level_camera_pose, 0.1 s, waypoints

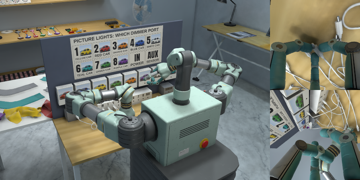R 71 674 1406, -82 55 13, 15 43 -89, 31, tips 0 28 102, 18 11 146, -18 10 146. L -45 905 1235, 0 100 0, -100 0 3, 15, tips 0 17 132, 13 -7 132, -12 -8 132. Base. Camera 924, 0 47 88, 100 0 0
R518669601418555513515543411031t500500500i500500500m500500500 L489726559500600500400500503015t500500500i500500500m500500500 B500500500

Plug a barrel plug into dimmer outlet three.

R518669601418556513515544411030m501500500 L489726559500600500400500503011t500498499i498502498m501501500
